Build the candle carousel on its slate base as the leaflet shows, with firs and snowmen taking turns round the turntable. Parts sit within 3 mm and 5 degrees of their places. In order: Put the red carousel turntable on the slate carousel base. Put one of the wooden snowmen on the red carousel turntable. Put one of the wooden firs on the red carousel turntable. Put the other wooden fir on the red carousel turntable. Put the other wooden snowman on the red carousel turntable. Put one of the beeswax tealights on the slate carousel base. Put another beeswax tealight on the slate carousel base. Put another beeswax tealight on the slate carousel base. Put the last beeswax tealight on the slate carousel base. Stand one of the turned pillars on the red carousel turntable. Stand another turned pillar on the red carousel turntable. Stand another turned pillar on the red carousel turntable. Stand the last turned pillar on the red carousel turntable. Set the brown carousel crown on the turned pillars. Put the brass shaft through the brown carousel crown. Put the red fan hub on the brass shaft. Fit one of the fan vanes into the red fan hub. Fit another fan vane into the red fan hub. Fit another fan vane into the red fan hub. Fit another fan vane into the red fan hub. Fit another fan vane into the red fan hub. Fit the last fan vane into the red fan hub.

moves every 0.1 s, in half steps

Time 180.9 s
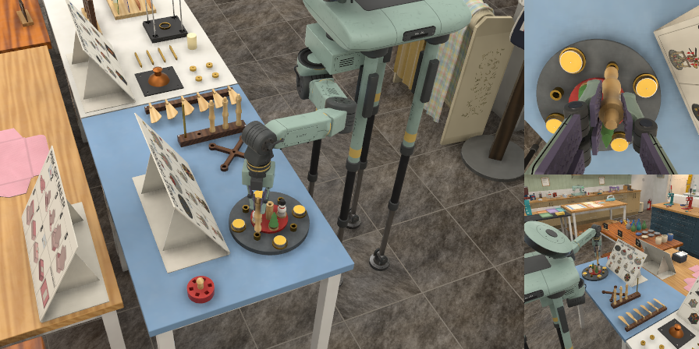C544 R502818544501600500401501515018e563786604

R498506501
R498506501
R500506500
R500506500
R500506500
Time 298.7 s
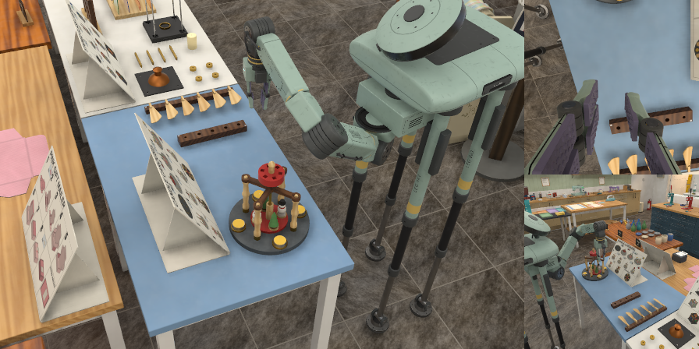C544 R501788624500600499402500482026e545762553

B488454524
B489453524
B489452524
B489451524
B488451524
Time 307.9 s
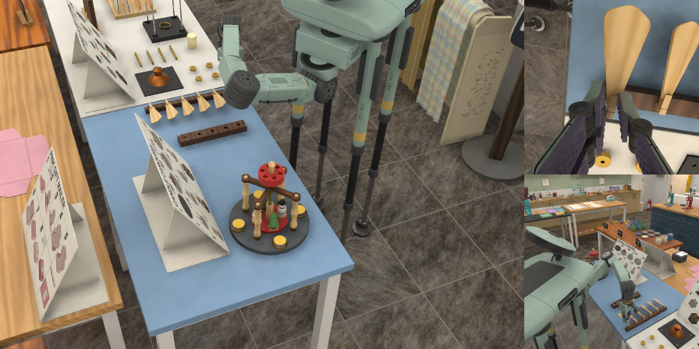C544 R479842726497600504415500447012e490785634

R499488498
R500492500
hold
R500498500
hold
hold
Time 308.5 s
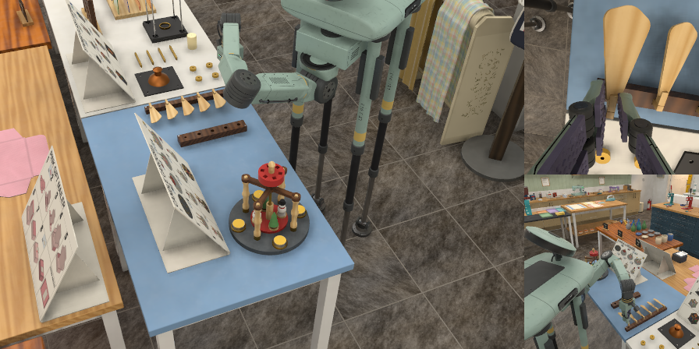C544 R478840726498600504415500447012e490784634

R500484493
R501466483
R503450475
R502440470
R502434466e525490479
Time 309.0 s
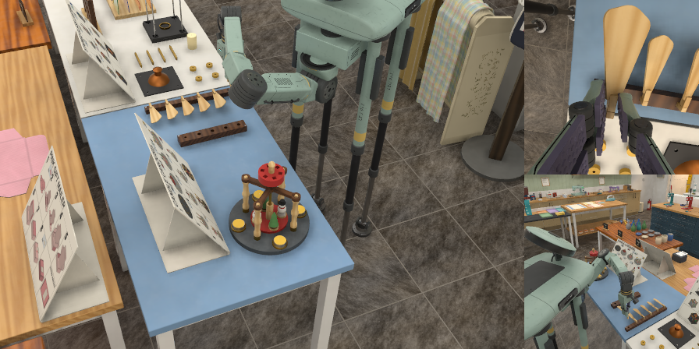C544 R479829720497600505415500447012e495782630

R501432461
R502432451499502498500
R502438444
R506440432497504499500
R510444424496504498500
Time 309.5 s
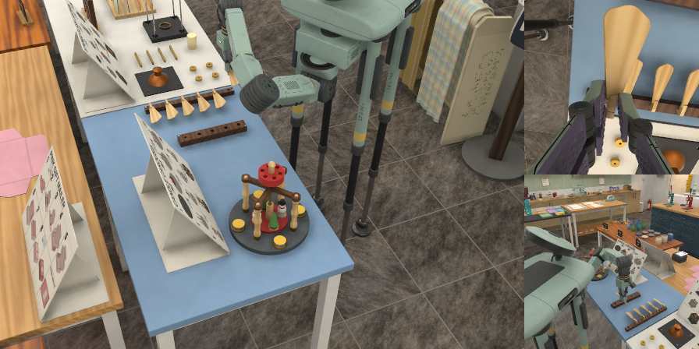C544 R480812706498600504414500449012e503781622

R512446419496506498500
R510448415496506498500e564488463
R509448418496506498500e572480468
R510446415496506498500e583472470
R514452415497506499500e576480474
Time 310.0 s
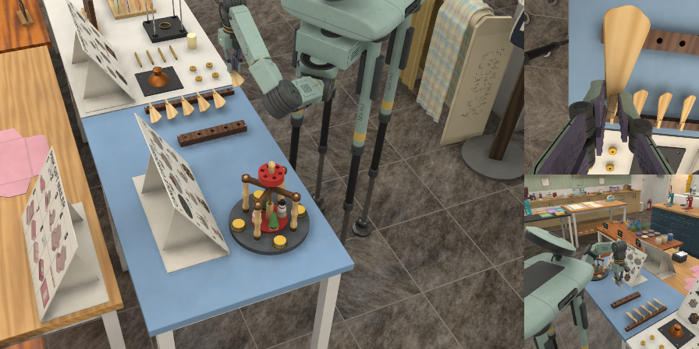C544 R482798684499600502411500454012e520778613

R517456413497504499500e585478476
R522468412497504499500e586490478
R527478406e598490479
R534488404e609492484
R539492401e621490491
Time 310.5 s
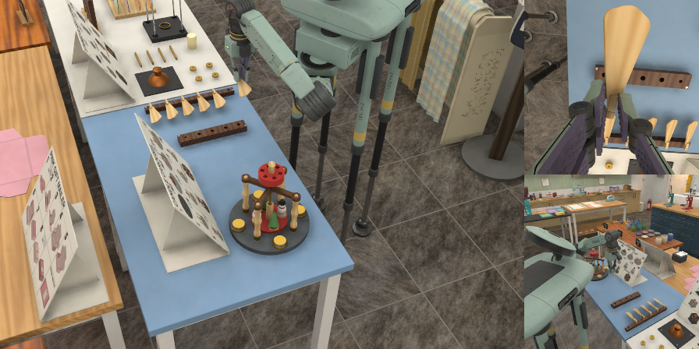C544 R489792660499600501410500456012e545775607

R542496404e617492501
R542496404e612492508
R543496401e605492515
R541496402e594492520
R540494403e583490525
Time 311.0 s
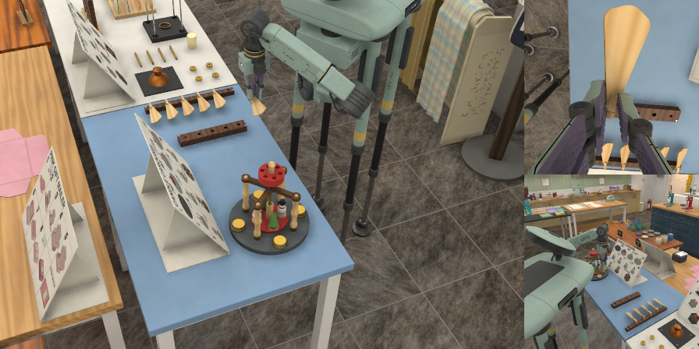C544 R500791634499600502410500456012e573774609

R538494404e571488528
R540492403e562486529
R541492402e553486530
R540492403e541486526
R536494405e530488524
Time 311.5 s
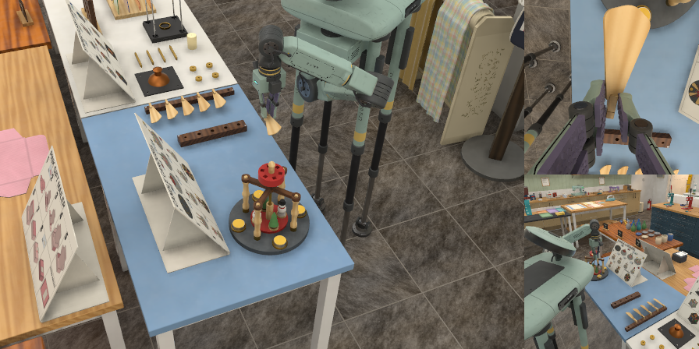C544 R510789612499600502410500456012e589771616

R534496409e521490517
R533500414e515494512
R529500419e509494506
R525502424e502496503
R524502427e497498499
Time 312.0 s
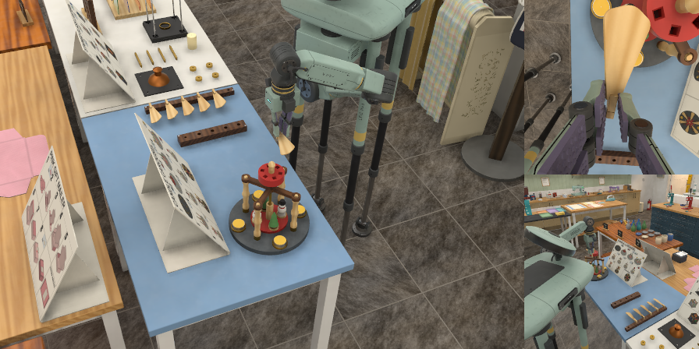C544 R518788590499600502410500456012e592770618

R524502430e494500499
R524502430e491498497
R522502431e486496497
R523500428e482494495
R521500429e478494492
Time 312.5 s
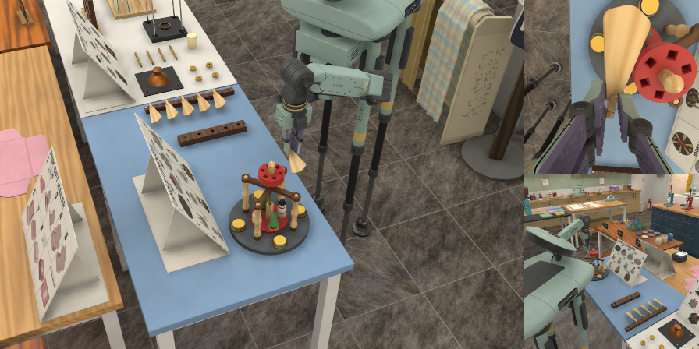C544 R526789569499600502410500456012e590769618

R512500437e475496490
R501500447e471498488
R493500452e465498487
R489502457e462498486
R484502460e461498487
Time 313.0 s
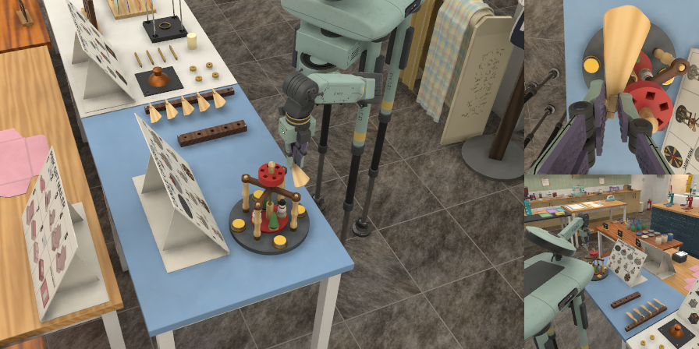C544 R526789556500600502410500456012e582769615

R480500465e462498489
R478500476
R474502486
R473502491
R473502496
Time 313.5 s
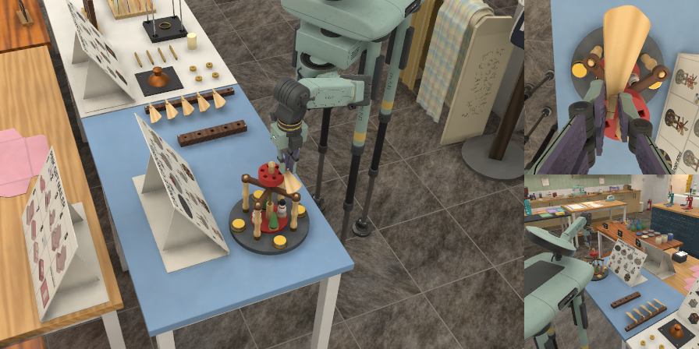C544 R521789551500600501410500456012e573769612

R473504499
R476504499
R483506499
R491506501
R498508501
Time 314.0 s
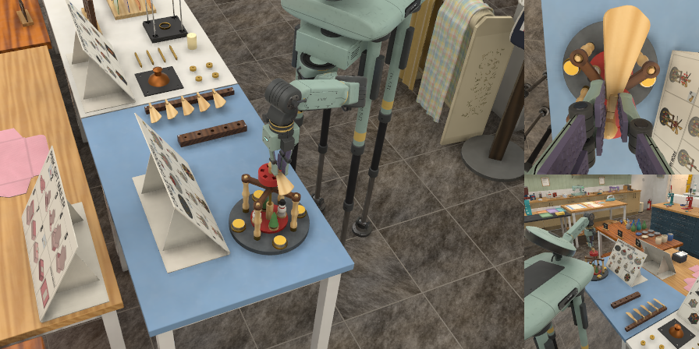C544 R516790551500600501410500456012e570769611

R500506500
hold
hold
R498500501
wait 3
R500502500
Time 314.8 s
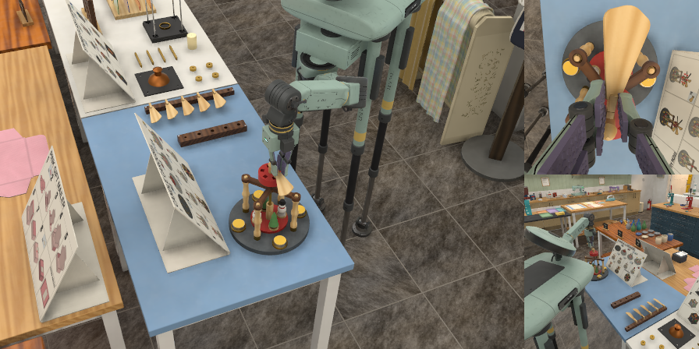C544 R515791551500600501410500456012e570770611

R498504501
R497504502
R496502505
R496502505
R497502502
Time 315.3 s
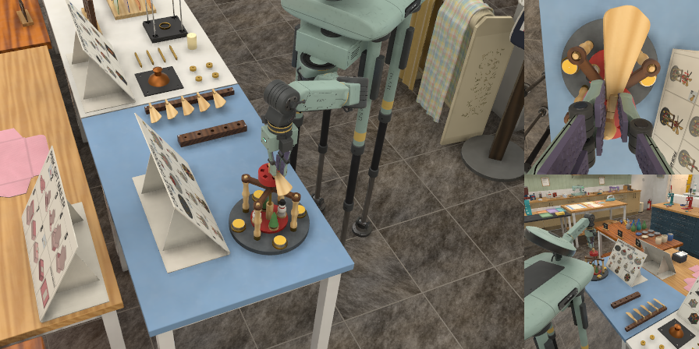C544 R515792552500600501410500456012e571770611

hold
hold
hold
R500502500
R500504500
R500506500
